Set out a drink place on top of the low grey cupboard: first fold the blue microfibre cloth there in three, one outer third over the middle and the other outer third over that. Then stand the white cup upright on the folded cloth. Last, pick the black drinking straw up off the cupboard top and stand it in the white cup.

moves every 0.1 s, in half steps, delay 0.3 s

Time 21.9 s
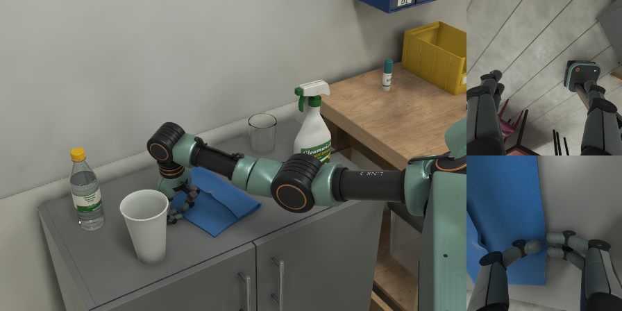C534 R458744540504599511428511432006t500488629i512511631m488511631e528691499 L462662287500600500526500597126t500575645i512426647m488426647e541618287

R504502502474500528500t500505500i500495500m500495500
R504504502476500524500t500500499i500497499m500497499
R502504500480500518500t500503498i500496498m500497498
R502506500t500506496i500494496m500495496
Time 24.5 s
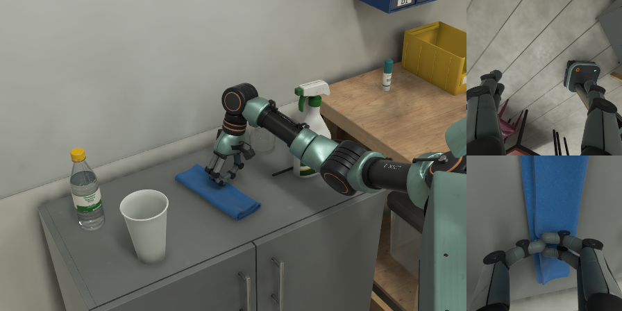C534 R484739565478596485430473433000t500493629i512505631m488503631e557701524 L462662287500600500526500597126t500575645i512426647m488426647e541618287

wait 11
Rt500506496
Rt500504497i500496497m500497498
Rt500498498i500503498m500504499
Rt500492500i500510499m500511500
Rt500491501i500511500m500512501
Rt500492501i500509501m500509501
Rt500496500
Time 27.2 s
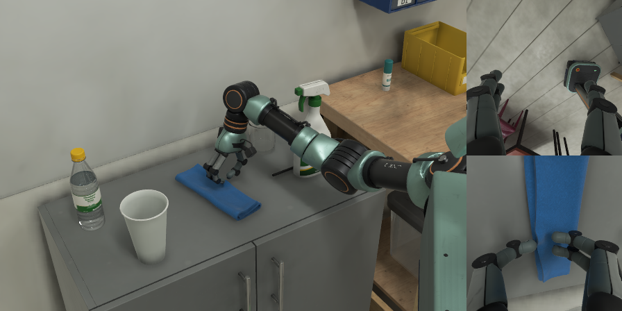C534 R485737565478596485430473433027t500477630i512521631m488521631e557700525 L462662287500600500526500597126t500575645i512426647m488426647e541618287

R504486500t500474507i500522504m500522504
R502494500t500478501i500520501m500520501
Rt500485500i500515500m500515500
Rt500492499
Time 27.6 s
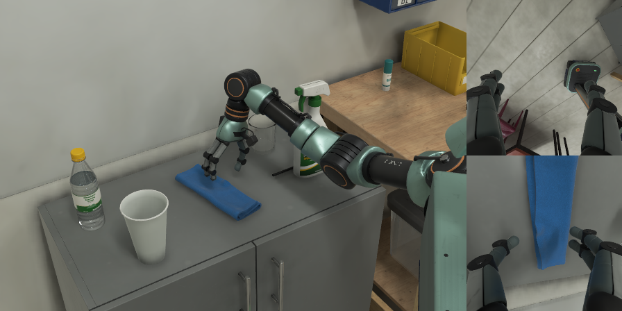C534 R486729566478596485430473433088t500447645i512552646m488552647e557697526 L462662287500600500526500597126t500575645i512426647m488426647e541618287

hold
R502496498 L502496500
R502486500e498488500 L502486500e498486502
R502472500e498472500 L504472500e498472502
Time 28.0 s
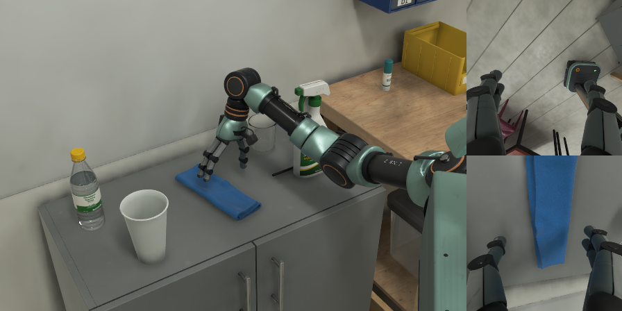C534 R485729566478596485430473433125t500428646i512571647m488571647e556697526 L462662287500600500526500597126t500575645i512426647m488426647e541618287

R504458500e498460500 L504458498e498460502
R504448498e498456500 L504450498e496452506
R502446500e496452500 L502446500e495450508
R502454500e496456500 L502454500e496454504
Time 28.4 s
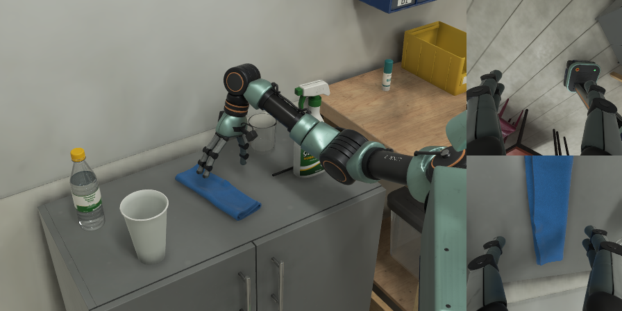C534 R485725566478596485430473433126t500427645i512571647m488571647e556694526 L462658287500600500526500597126t500575645i512426647m488426647e541616287

R502456500e496456500 L502454500e498454504
R502456498e498456500 L502456500e498456502
R502456498e498456498 L504456500e498456502
R502454500e498456498 L504456500e498456502
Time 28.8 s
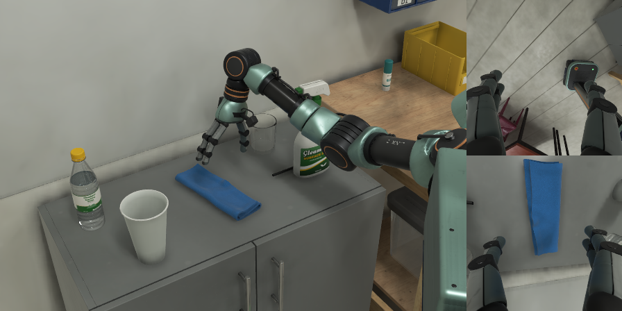C534 R486715566478596485430473433126t500427645i512571647m488571647e556685526 L462648287500600500526500597126t500575645i512426647m488426647e541606288

R502456500e498456498 L502456498e498456502
R502458500e498456498 L502458498e496456502
R502456500e498456498 L502458500e498456502
R502458498e498456498 L504460500e498458500
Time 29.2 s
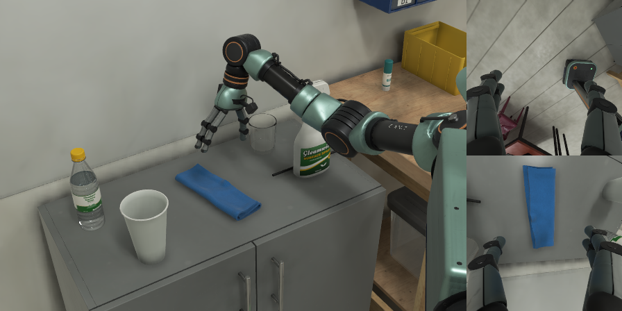C534 R486705566478596485430473433126t500427645i512571647m488571647e556676526 L462639287500600500526500597126t500575645i512426647m488426647e541597288

R502470498e500464498 L504470500e498466496
hold
L502496498
hold
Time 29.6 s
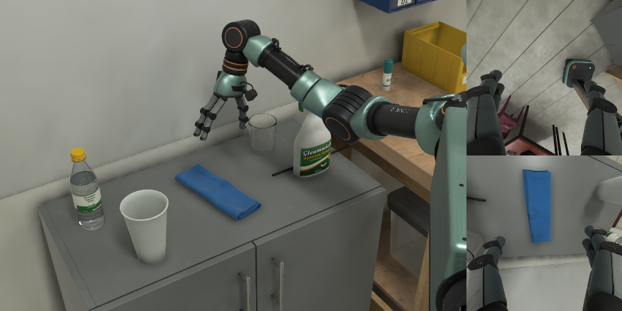C534 R486697566478596485430473433126t500427645i512571647m488571647e556667526 L462630287500600500526500597126t500575645i512426647m488426647e541588287

hold
hold
R497494488514510503500
R490494473528520506500
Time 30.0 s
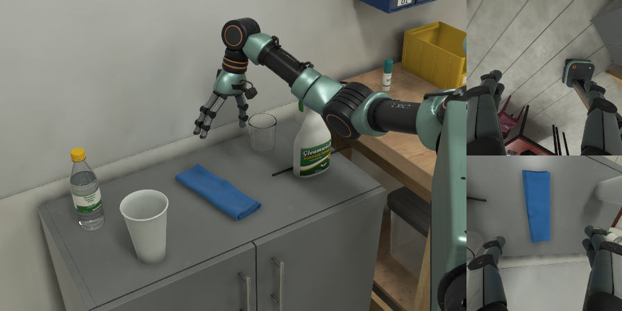C534 R485697566478596485430473433126t500427645i512571647m488571647e556665526 L462630287500600500526500597126t500575645i512426647m488426647e541586287

R481496456535530509500
R474494444539534511500
R465496433541536515500
R454496420540538521500
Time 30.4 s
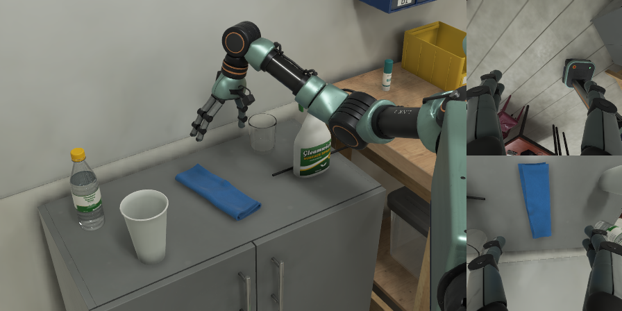C534 R484696563474597500425480437126t500427645i512571647m488571647e560670525 L462630287500600500526500597126t500575645i512426647m488426647e541586287

R447496405538538525500 L502498500
R446496401532536527500
R446496401526532526500
R446496403518528520500
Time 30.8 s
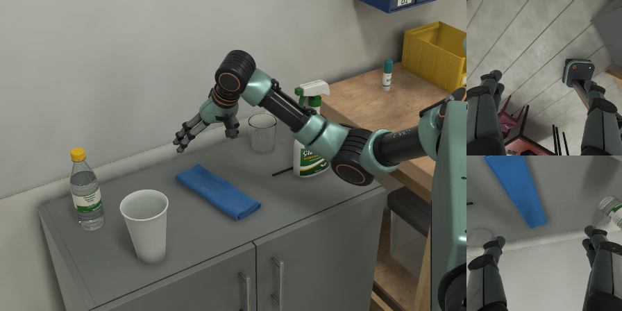C534 R475696549467588535412485455126t500427645i512571647m488571647e560685513 L462630287500600500526500597126t500575645i512426647m488426647e541586287

R443498405509522509500
R439500407496514496500
R441500413481506482500
R446502421468498471500
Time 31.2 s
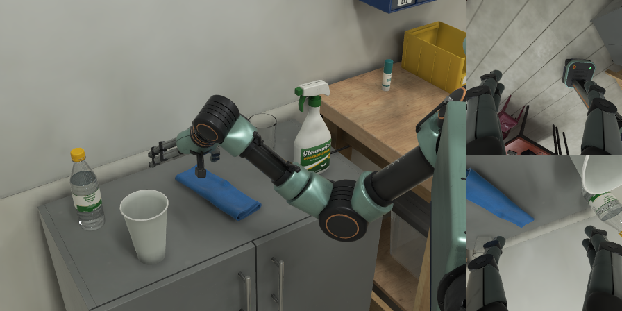C534 R463695528464575556407477472126t500427645i512571647m488571647e549696482 L462630287500600500526500597126t500575645i512426647m488426647e541586287

R451502434461492465500
R458500444463490465500
R470498455468490471500
R484500471477494482500
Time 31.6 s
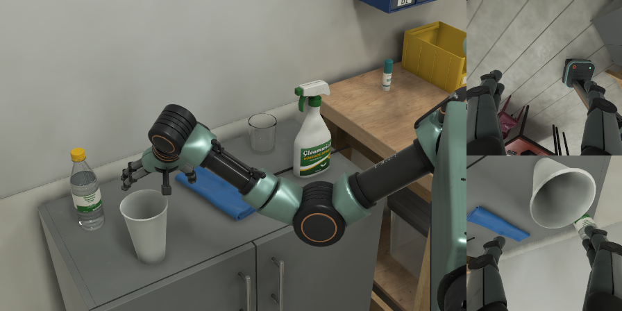C534 R451696510478587545403487478126t500427645i512571647m488571647e534685468 L462630286500600500526500597126t500575645i512426647m488426647e541586287

R495498488
hold
hold
hold
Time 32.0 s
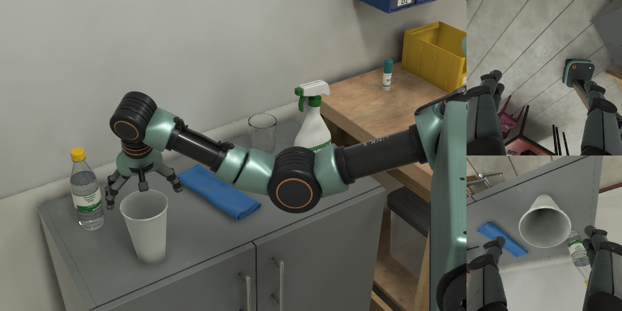C534 R445697501494596526403501474126t500427645i512571647m488571647e523668472 L462630287500600500526500597126t500575645i512426647m488426647e541586287

hold
hold
hold
R504498504
hold
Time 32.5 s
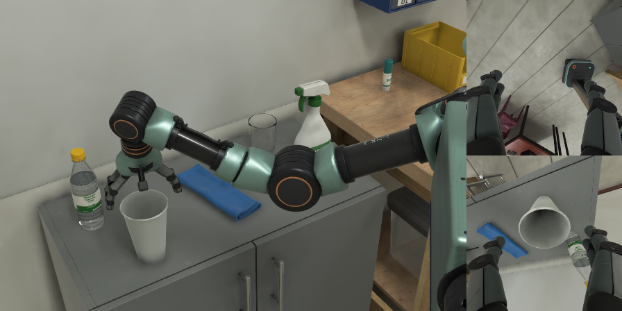C534 R445697501493596526403500474126t500427645i512571647m488571647e523667472 L462630287500600500526500597126t500575645i512426647m488426647e541586287

hold
hold
R502512504
R499528508
R499546512498500500500
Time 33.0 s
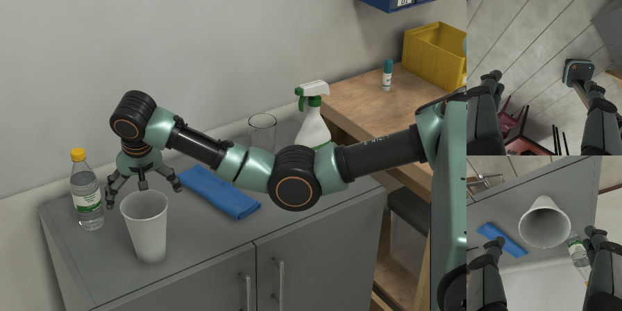C534 R445697501493596526403500474126t500427645i512571647m488571647e523667473 L462630287500600500526500597126t500575645i512426647m488426647e541586287

R499556516
R501550514
R501532510
R502514504
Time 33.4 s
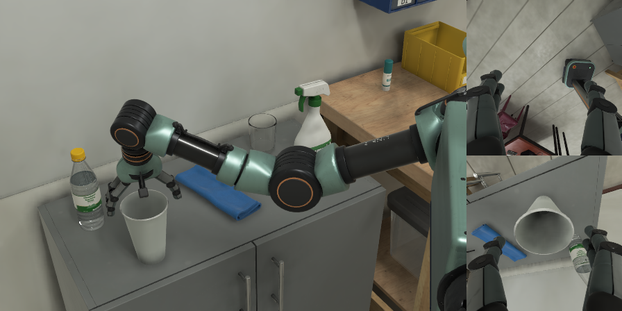C534 R444704503493597525403500474126t500427645i512571647m488571647e523668473 L462630287500600500526500597126t500575645i512426647m488426647e541586287

hold
hold
hold
Rt500505500i500496500m500497500
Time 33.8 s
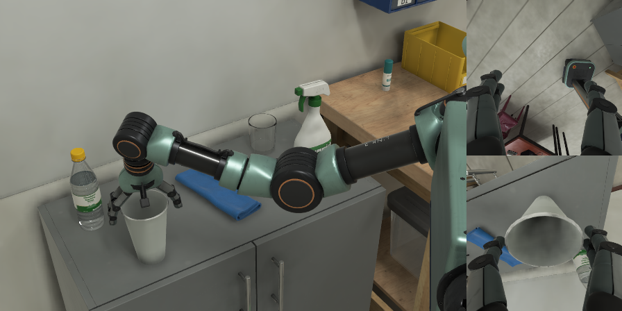C534 R444710505493597525403500474126t500427645i512571647m488571647e524670474 L462630287500600500526500597126t500575645i512426647m488426647e541586287

Rt500513500i500488500m500489500
Ri500489500m500489500
Rt500509499i500489499m500490499
Rt500505500i500489500m500490500
Rt500505500i500489500m500489500
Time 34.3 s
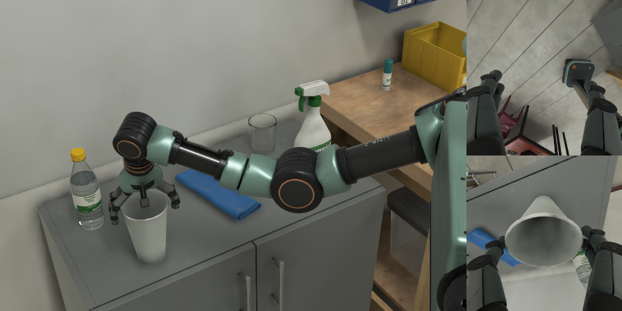C534 R444710504493597525403500474110t500436646i512563647m488564647e524670474 L462630287500600500526500597126t500575645i512426647m488426647e541586287

Rt500505500i500488498m500489500
Rt500505500i500491496m500489497
Rt500499501i500500501m500501500
Rt500503502i500499502m500501501
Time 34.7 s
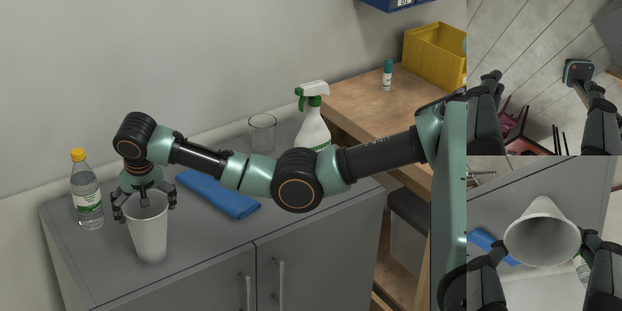C534 R444710504493597525403500474090t500443645i512551647m488551647e524670474 L462630287500600500526500597126t500575645i512426647m488426647e541586287

Rt500507501i500497502m500499501
Rt500506501
Rt500508500i500491500m500492500
Ri500490500
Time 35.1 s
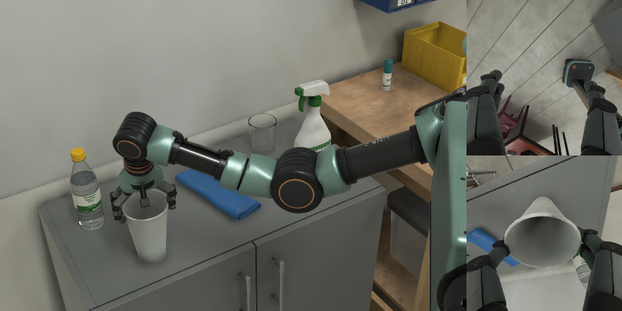C534 R444710504493597525403500474091t500442646i512551646m488551647e524670474 L462630287500600500526500597126t500575645i512426647m488426647e541586287

Ri500491500
R504496502
R504480502
R505464506
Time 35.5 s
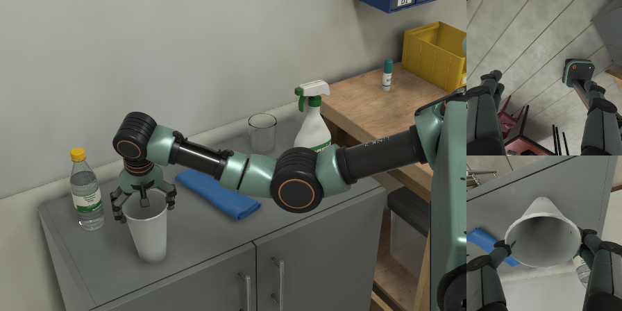C534 R444710504493597525403500474087t500445646i512549647m488549647e524670474 L462630287500600500526500597126t500575645i512426647m488426647e541586287

R516454531500496500500
R531458561500492500500
R541470584500490500500
R546484596500490500500
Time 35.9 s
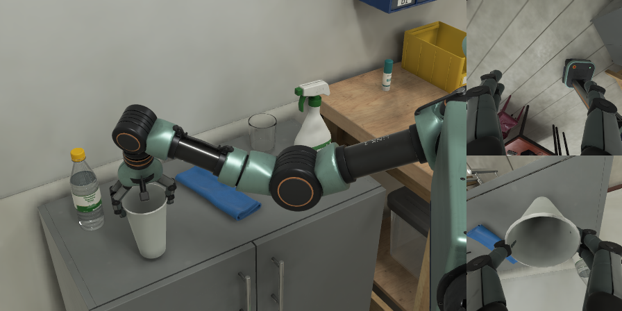C534 R444706505493597525403500474086t500445646i512548647m488549647e524669475 L462630287500600500526500597126t500575645i512426647m488426647e541586287

R548490600500488500500
R548492600500488500500
R548492600500488500500
R546490598500490500500
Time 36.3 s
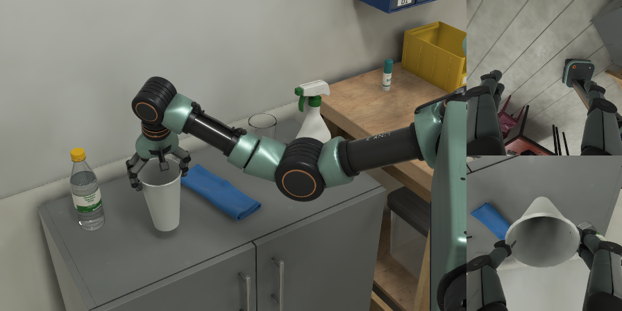C534 R452700523491597524406500467086t500446646i512548647m488549647e528671485 L462630287500600500526500597126t500575645i512426647m488426647e541586287

R548490598500490500500
R548492600500488500500
R546494598500488500500
R547494594500490500500
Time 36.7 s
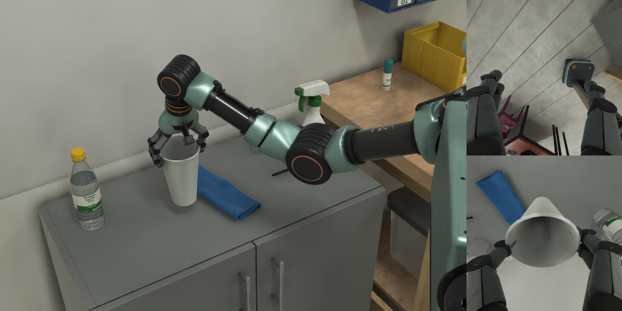C534 R461698544489597523409500459085t500446646i512548647m488549647e534672499 L462630287500600500526500597126t500575645i512426647m488426647e541586287

R536510573500492500500
R526528548500494500500
R514534523
R505526508
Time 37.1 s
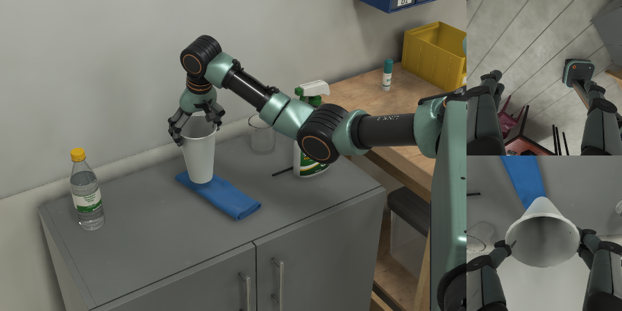C534 R471698564488597522413500451085t500446646i512548647m488548647e541669511 L462629287500600500526500597126t500575645i512426647m488426647e541586287

R502512500
hold
hold
hold
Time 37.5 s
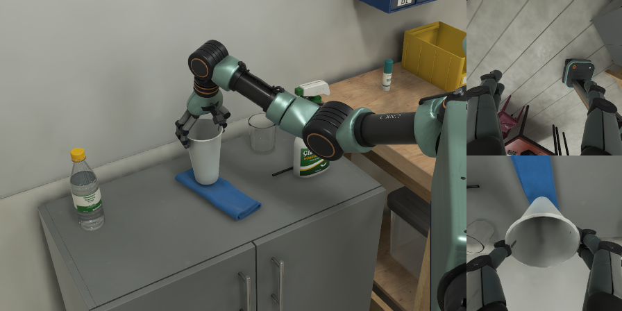C534 R473704568487597522414500450085t500446646i512548647m488548647e545669514 L462629287500600500526500597126t500575645i512426647m488426647e541586287

hold
hold
R502498498
hold
R502498498
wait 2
R502500500
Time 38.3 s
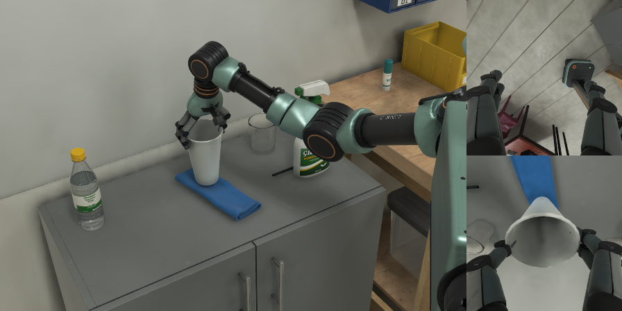C534 R473704568487597522413500450085t500446646i512548647m488548647e545670514 L462630287500600500526500597126t500575645i512426647m488426647e541586287

R502502500
R502504500
R502506498
R502506498
R502506500
R504508500
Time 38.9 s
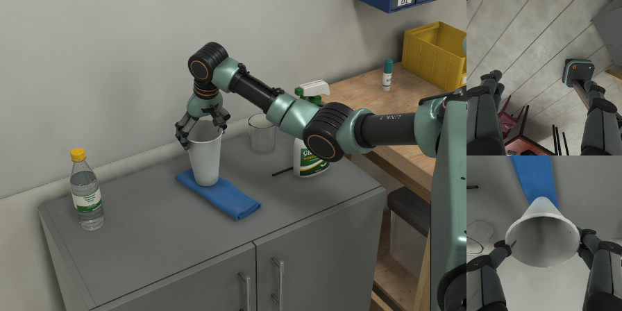C534 R473705568487597522413500450085t500446646i512548647m488548647e545670514 L462630287500600500526500597126t500575645i512426647m488426647e541586287

R504508500
R502508500
R502498500
hold
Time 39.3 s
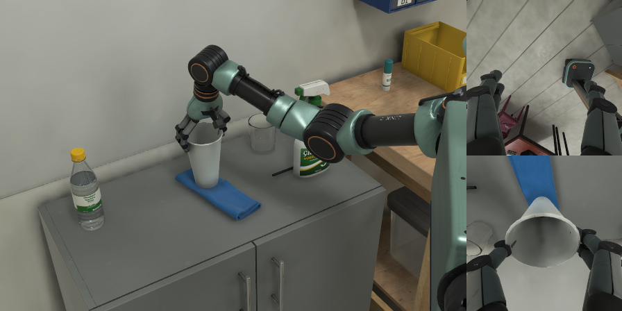C534 R473707568487597522413500450085t500446646i512548647m488548647e545670514 L462630287500600500526500597126t500575645i512426647m488426647e541586287

hold
hold
hold
hold
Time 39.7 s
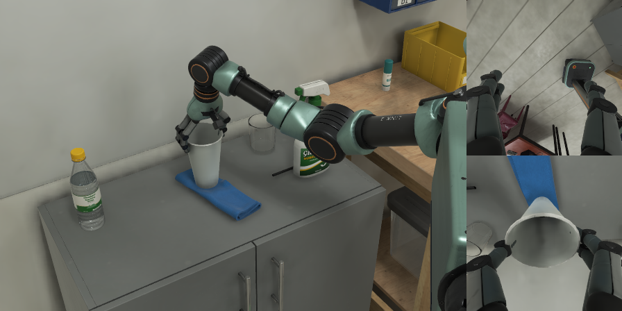C534 R473707568487597522413500450085t500446646i512548647m488548647e545670514 L462630287500600500526500597126t500575645i512426647m488426647e541586287

Rt500504500i500494500m500495500
Rt500502500i500498500m500498500
Rt500499500i500501500m500501500
Rt500498500i500502500m500502500
Rt500497500i500503500m500503500
Rt500496500i500504500m500504500
Rt500490500i500512500m500511500
Rt500494500
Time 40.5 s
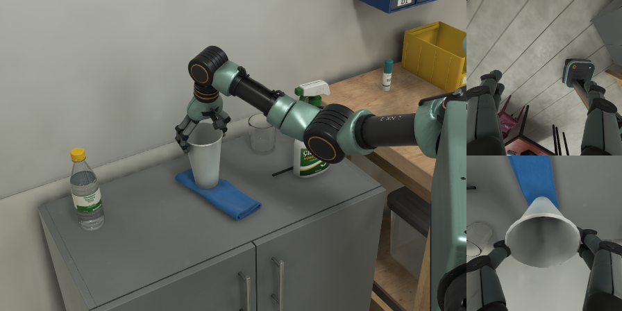C534 R473707568487597522413500450088t500444645i512549646m488550647e545670514 L462630287500600500526500597126t500575645i512426647m488426647e541586287

Rt500498500i500507500
hold
hold
hold
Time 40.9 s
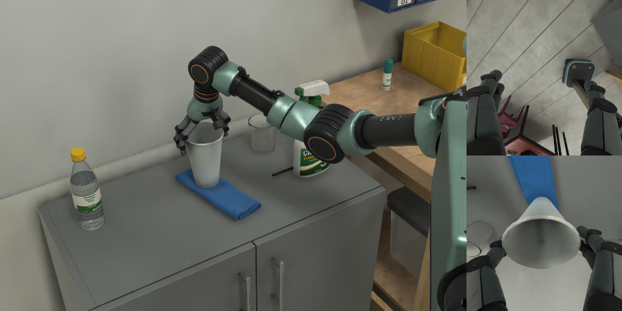C534 R473707568487597522413500450107t500435645i512560647m488559647e545670514 L462630287500600500526500597126t500575645i512426647m488426647e541586287

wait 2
R506490500t500494500i500506500m500507500
R510478499t500493500i500507500m500508500
R515456493t500495500
R513440487
R509452491
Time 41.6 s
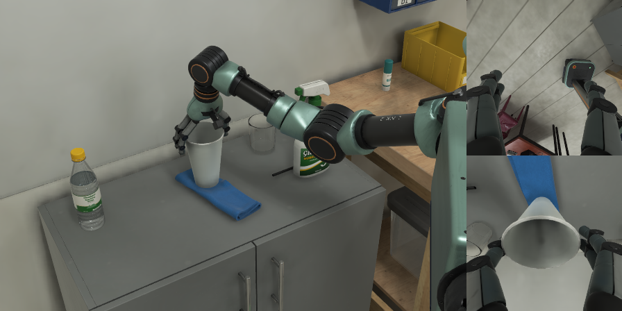C534 R473706568487597522413500450111t500435645i512564647m488563647e545670514 L462630287500600500526500597126t500575645i512426647m488426647e541586287

R504480496500500500500
hold
R502500500
R504498500500502502500t500506500i500496500m500496500
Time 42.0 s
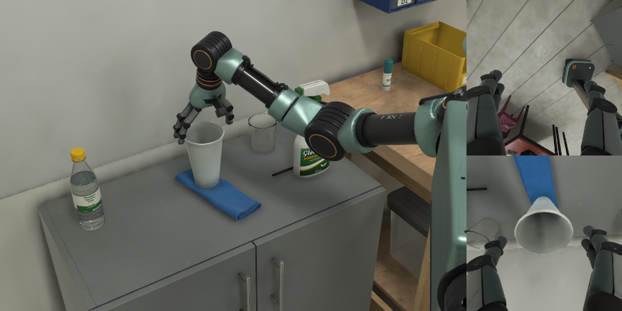C534 R475697566487597522414500450122t500430645i512569647m488569647e546670515 L462629287500600500526500597126t500575645i512426647m488426647e541586287

R510490501500508506500t500513500i500488500m500488500
R520484504499520510500t500512500i500488500m500488500
R538494507500540522500t500508500i500489500m500489500
R551510510499560532500t500504500i500489500m500489500
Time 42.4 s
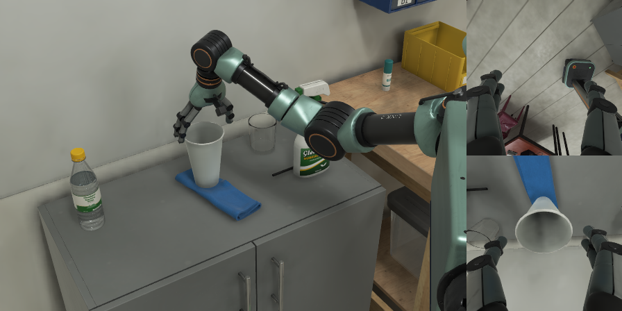C534 R475697566487597522413500450119t500432645i512568647m488568647e546670515 L462630287500600500526500597126t500575645i512426647m488426647e541586287

R559520511499568538500t500504500i500488500m500488500
R557518513499568540500t500505500i500489496m500489497
R555520514500564544500t500507500i500488491m500488492
R551520518504560550500t500508500i500487485m500487486
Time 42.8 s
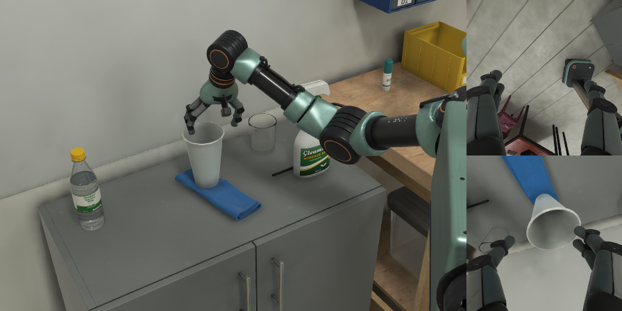C534 R481696568480594527404486475092t500444646i512553647m488553647e557676519 L462630287500600500526500597126t500575645i512426647m488426647e541586287

R544520522511554557500t500509496i500488488m500488487
R538522523517546560500t500509493i500490493m500490492
R536534523516540555500t500509490i500490498m500490497
R538550525509540543500t500512487i500488499m500489499
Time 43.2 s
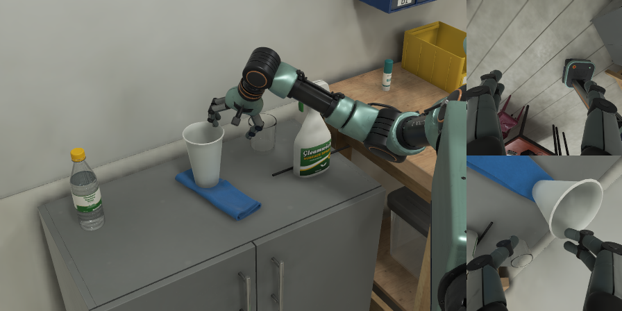C534 R492700571467585541412456519067t500451646i512536638m488536639e583680527 L462629287500600500526500597126t500575645i512426647m488426647e541586287

R542564521485540509500t500510491i500494500m500493500
R545568514460538477500t500508495i500495500m500495500
R544566506447534460500t500506499i500497500m500496500
R540562499443530455500t500505500i500497500
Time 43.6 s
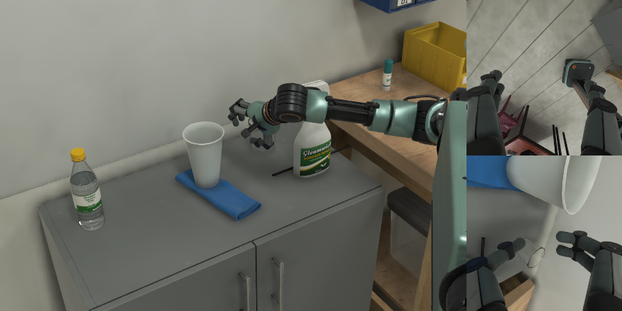C534 R498705576454565560440427534045t500463637i512525631m488525631e604677529 L463629287500600500526500597126t500575645i512426647m488426647e541586287

R538556497445526455500t500508500
R534550497451522460500
R530544498459518467500t500505500
R522534498468514473500t500500499i500499499m500499499
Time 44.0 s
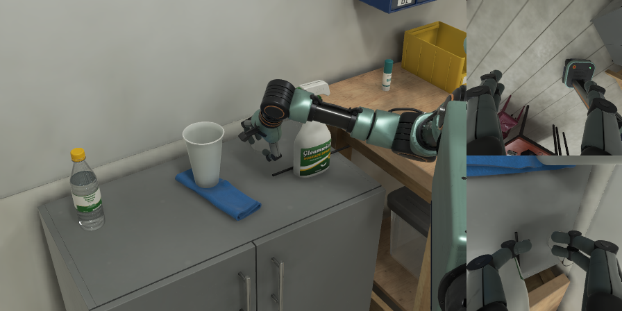C534 R509722578487589544444457570026t500474630i512517631m488517631e590683526 L462630287500600500526500597126t500575645i512426647m488426647e540586287

R516522499479510482500t500501499i500497499m500497499
R508508499i500499500m500499500
Rt500503499i500498499m500498499
Rt500502501i500501501m500501501
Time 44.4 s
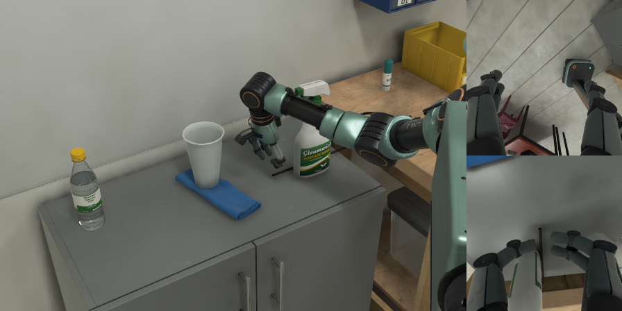C534 R516732577515598514448495585019t500480630i512517631m488517631e572681523 L462629287500600500526500597126t500575645i512426647m488426647e541586287

Rt500501501
R506504502500500500500
R513514507498502498500i500501500m500501500
R523526510
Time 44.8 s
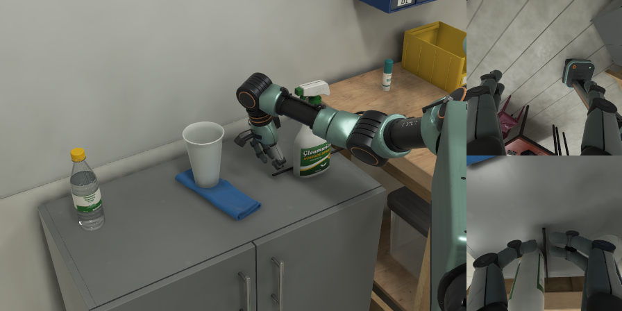C534 R516733577518598510450500586016t500482629i512515630m488515630e569680523 L462629287500600500526500597126t500575645i512426647m488426647e541586287

R527538512496502498500
R525538510498502498500
R516528505
R506516500
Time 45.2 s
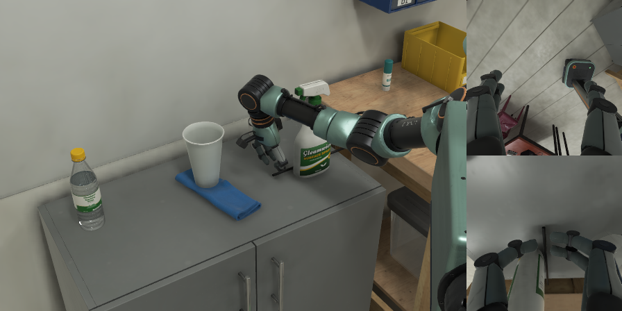C534 R519736578519598509451501587017t500482630i512516631m488516631e569680523 L462630287500600500526500597126t500575645i512426647m488426647e541586287

R502504500500500500500
hold
R502498500
hold
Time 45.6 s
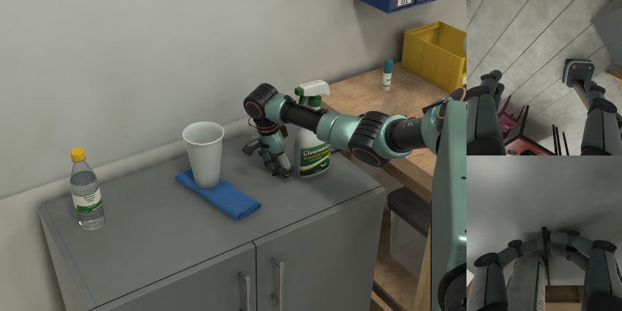C534 R522743580520598508451503587017t500482630i512516631m488516631e570681522 L462629287500600500526500597126t500575645i512426647m488426647e541586287

R502500498
R502502498
R502504498
R502506498498500500500
R502506498
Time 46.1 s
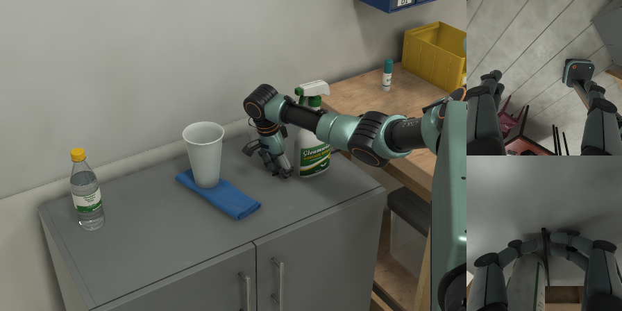C534 R522743580520598508451503587017t500482630i512516631m488516631e569681522 L462629287500600500526500597126t500575645i512426647m488426647e541586287

R502508498
R502498498
R502496498
Ri500501501
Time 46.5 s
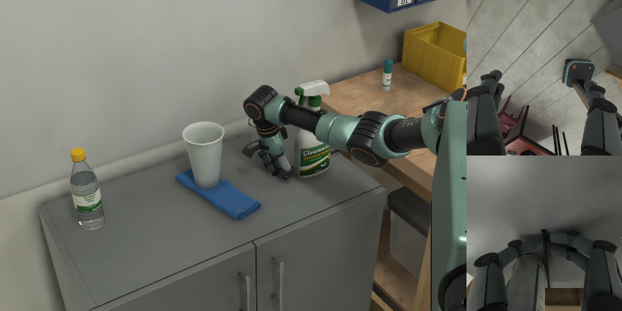C534 R522744580520598508452503587017t500482630i512516630m488516631e569680522 L462629287500600500526500597126t500575645i512426647m488426647e541586287

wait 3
Rt500505500i500496501m500495500
Ri500495500
Rt500505500i500495500m500495500
Rt500504500i500495500m500495500
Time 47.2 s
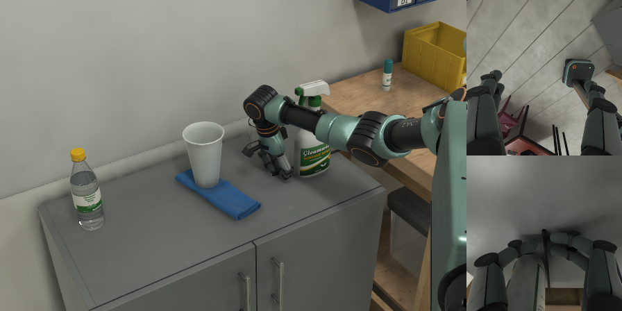C534 R522744580520598507451504587017t500482630i512516630m488516631e569680522 L462629287500600500526500597126t500575645i512426647m488426647e541586287

Rt500503500i500495500m500495500
Rt500504500i500495500m500495500
Rt500504500i500495500m500495500
R502500498t500500499i500499500m500499500
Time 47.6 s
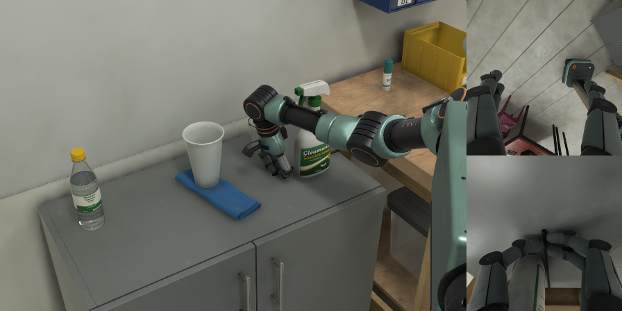C534 R522744580520598507451504587006t500488630i512511630m488511631e569680522 L462629287500600500526500597126t500575645i512426647m488426647e541586287

Rt500502497i500499498m500498498
R502502500t500504496i500498498m500497498
R502502500t500506496i500497498m500496498
hold
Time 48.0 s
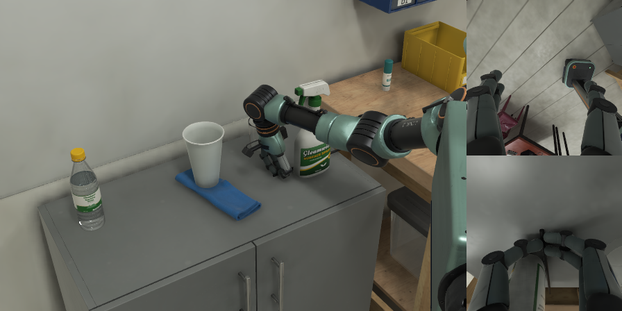C534 R522744580520598507451504587001t500489631i512507631m488507631e569680522 L462629287500600500526500597126t500575645i512426647m488426647e541586287

hold
hold
hold
hold
